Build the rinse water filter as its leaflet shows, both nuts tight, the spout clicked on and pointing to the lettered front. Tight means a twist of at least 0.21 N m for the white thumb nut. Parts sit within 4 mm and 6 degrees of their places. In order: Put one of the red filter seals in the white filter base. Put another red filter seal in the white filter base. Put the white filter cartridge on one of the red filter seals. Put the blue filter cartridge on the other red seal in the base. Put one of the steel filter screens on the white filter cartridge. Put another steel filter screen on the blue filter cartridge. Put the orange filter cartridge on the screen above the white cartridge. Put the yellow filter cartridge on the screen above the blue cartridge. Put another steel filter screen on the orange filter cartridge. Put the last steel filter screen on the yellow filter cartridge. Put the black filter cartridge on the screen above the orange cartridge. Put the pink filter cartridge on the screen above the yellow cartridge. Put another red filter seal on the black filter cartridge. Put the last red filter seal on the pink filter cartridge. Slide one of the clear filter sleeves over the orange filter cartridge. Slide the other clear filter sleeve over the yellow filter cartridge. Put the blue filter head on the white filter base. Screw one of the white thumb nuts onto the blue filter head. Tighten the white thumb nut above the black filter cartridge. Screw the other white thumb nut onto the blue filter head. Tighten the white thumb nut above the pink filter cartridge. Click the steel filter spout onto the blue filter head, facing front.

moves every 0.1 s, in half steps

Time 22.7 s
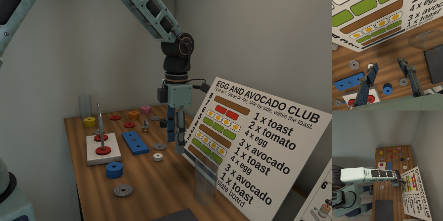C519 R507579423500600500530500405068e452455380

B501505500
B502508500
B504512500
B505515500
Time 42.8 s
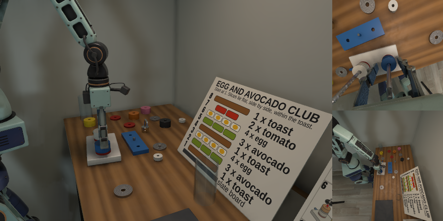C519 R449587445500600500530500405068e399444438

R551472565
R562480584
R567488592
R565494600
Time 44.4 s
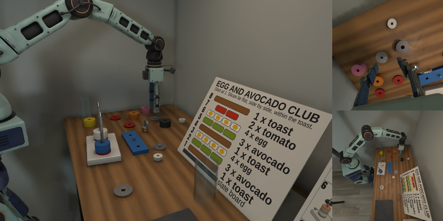C519 R487590531499600499530500405068e424484481

R506538530
R503520514
hold
hold
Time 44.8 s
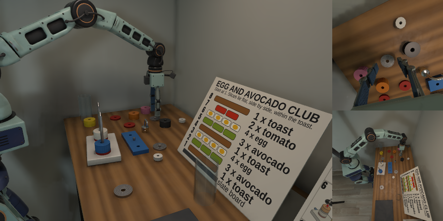C519 R487595535499600500530500405068e426490483

hold
R500516500
R498532502
R498534502
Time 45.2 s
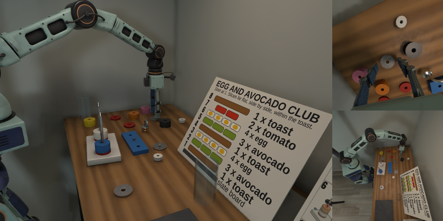C519 R487598535500600500530500405068e426491484

R500524500
R500512500
hold
hold
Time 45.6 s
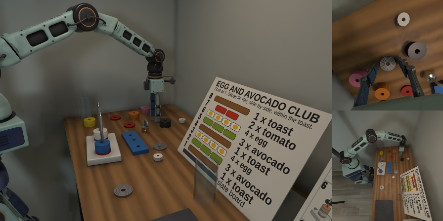C519 R487601536500600500530500405068e427493484

hold
R500500498500500500470
hold
hold
hold
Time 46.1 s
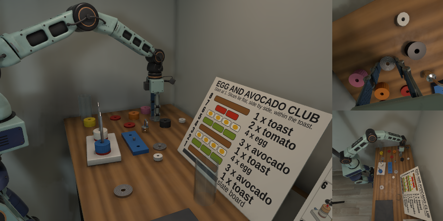C519 R487601535500600500530500405050e426493484

hold
hold
hold
hold
R498480494
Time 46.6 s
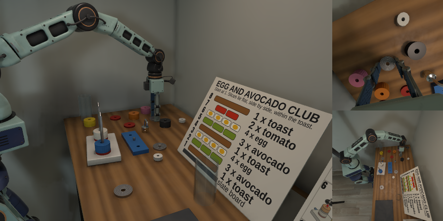C519 R487601535500600500530500405050e427493484

R491458487
R480436473
R469424456
R458420441
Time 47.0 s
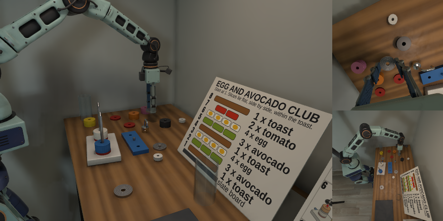C519 R482587528501600501530501405050e421479479

R449424427
R440434418
R435444410
R435450410
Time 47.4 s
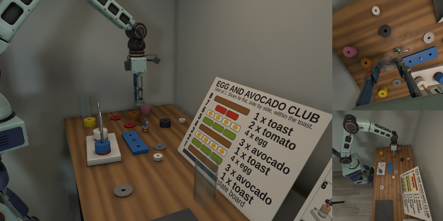C519 R469573510501600501530501405050e409459466

R435450410
R433450408
R433452408
R435452408
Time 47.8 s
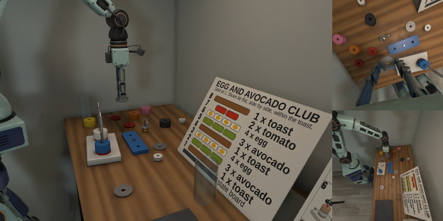C519 R455562490501600501530501405050e395445451

R435452408
R440464416
R444478424
R458492443
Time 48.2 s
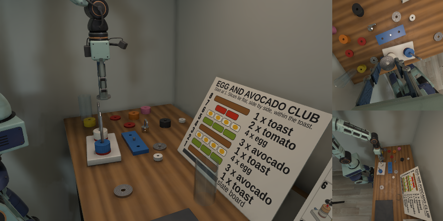C519 R442555472501600501530501405050e379438435

R471498460
R487502481
hold
hold
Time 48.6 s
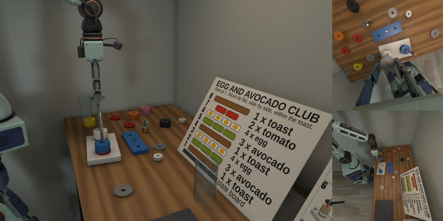C519 R439555468500600500530500405050e375438432

hold
R500500500
R500506500
R498514502
R498518502
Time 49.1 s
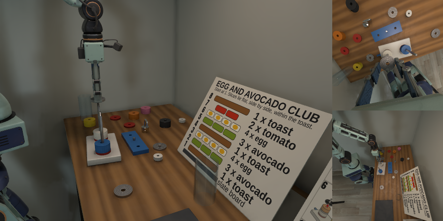C519 R439557468500600500530500405050e376438432

R500518502
R500520500
R500526500
R500534500
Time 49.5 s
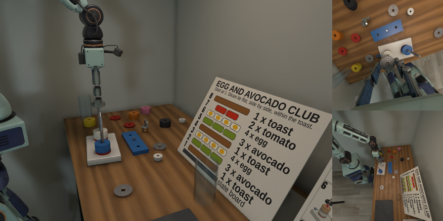C519 R439562469500600500530500405050e378438434

R500544500
R500560500
R500570500
R500568500
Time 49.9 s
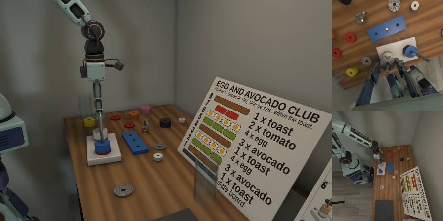C519 R439575469499600500530500405050e386440441

R500560500
R498546500500500500500
R498530500
R500514500
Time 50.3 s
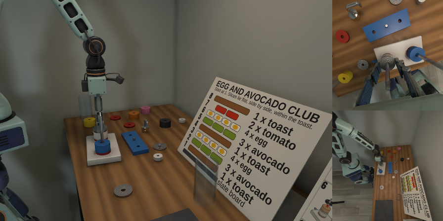C519 R439585469499600500530500405050e394444446

hold
hold
hold
R500500500500500500518
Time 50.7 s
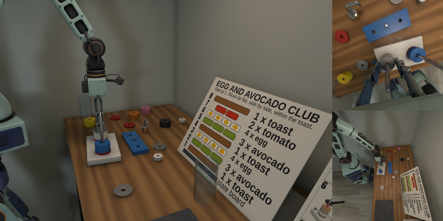C519 R439586469499600500530500405050e394444446

hold
hold
hold
hold
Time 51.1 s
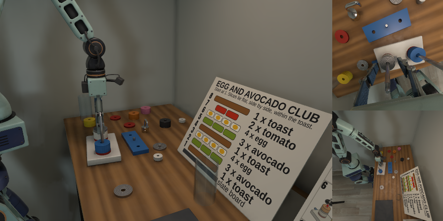C519 R439586469499600500530500405068e394444446

hold
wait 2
R516486499
R536476497
R566478493
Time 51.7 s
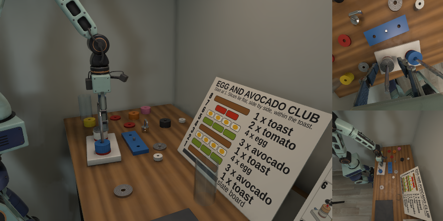C519 R445582468500600500530500405068e394444446

R594488491
R612496490
R620502489
R620516489
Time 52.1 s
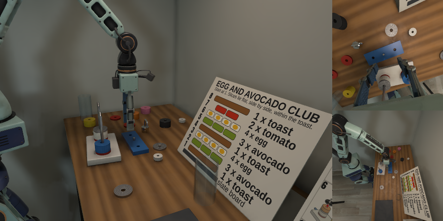C519 R470582466499600500530500405068e407450448

R616530490
R604544491
R590550492
R564544493
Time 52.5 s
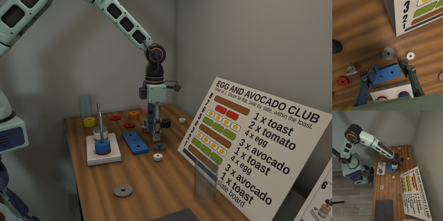C519 R491591464498600499530500405068e425463451

R540532497
R520516499
hold
R500500500
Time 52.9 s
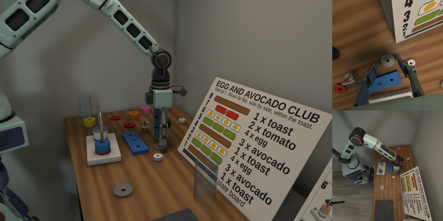C519 R495594464499600500530500405068e429468451

hold
R498504500
R500516500
R500530500
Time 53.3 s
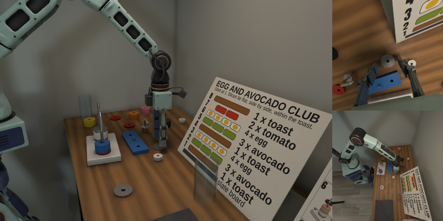C519 R495597464499600500530500405068e430468451

R502534500
R500526500
R500512500
hold
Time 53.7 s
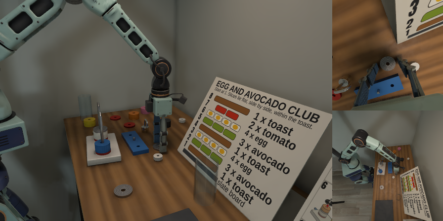C519 R495602464499600500530500405068e432471452

hold
R500500500500500500470
hold
hold
hold
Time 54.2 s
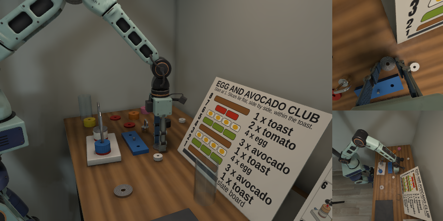C519 R495602464499600500530500405050e432471452

hold
hold
hold
hold
R492480497
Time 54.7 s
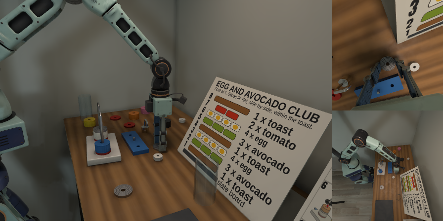C519 R495601464499600500530500405050e432471452

R481458493
R463438485
R446426478
R434414473
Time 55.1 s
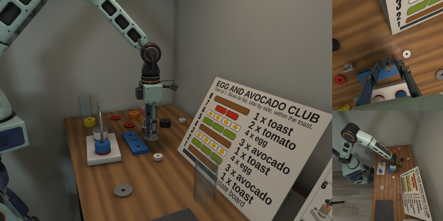C519 R486587460500600500530500405050e422460449

R426410469
R422410469500500502500
R422408469
R421410467
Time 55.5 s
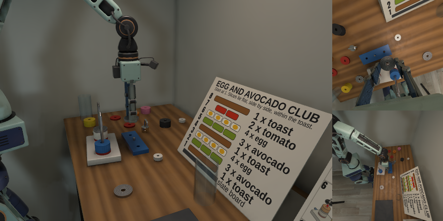C519 R469567453501600500530500405050e401445440

R421414467
R418436468
R420464468
R436488472
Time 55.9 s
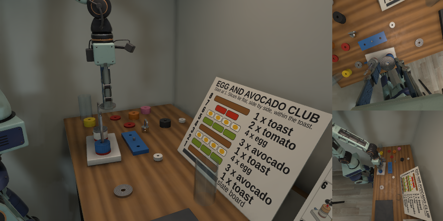C519 R451555446501600500530500405050e380438431

R455502481
R477506490
hold
hold
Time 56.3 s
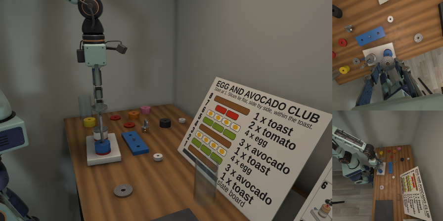C519 R447555444500600500530500405050e375437428

hold
hold
R500506500
R500512498
R502516498
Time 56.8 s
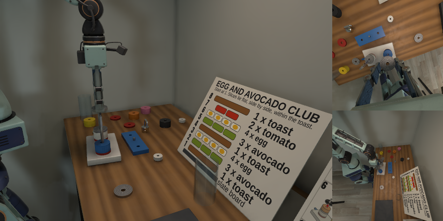C519 R447557444500600500530500405050e376438429

R502518500
R500522500
R498526500
R498534500
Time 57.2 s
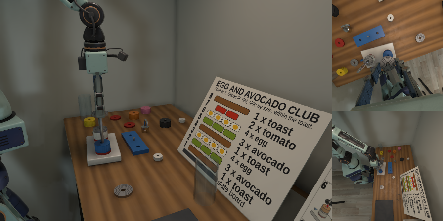C519 R447562444500600500530500405050e379438430

R500544500
R500558500
R500570500
R500570500
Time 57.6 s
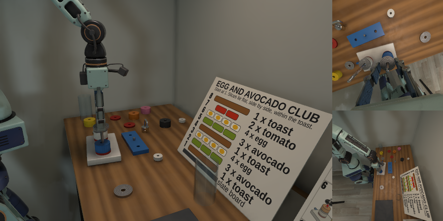C519 R447574444499600500530500405050e388440434

R498562500
R498544500
R500528500
R500514500
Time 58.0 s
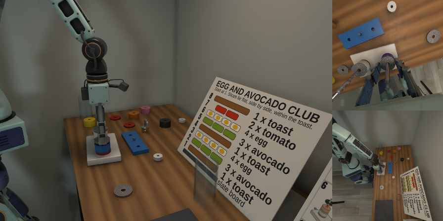C519 R447585444500600500530500405050e397443438

hold
R500500500
hold
R500500500500500500518
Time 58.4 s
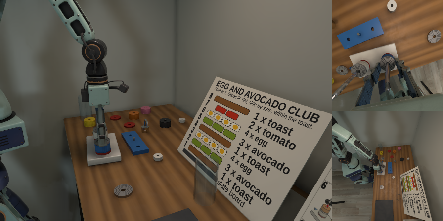C519 R447586444500600500530500405050e397443438

hold
hold
hold
hold
hold
